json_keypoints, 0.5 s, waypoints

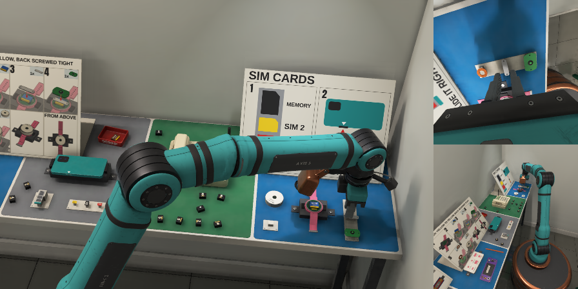R 675 -510 42, 0 1 -100, -91 -41 0, 20. Camera -457 -722 1312, 63 35 -69, 50 -87 2
{"arm": {"points": [674.9, -510.7, 162.0, 693.0, -501.7, 42.0, 656.2, -518.3, 42.0]}}

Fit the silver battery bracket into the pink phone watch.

{"arm": {"points": [676.1, -520.5, 148.0, 694.4, -512.5, 28.0, 657.7, -529.0, 28.0]}}
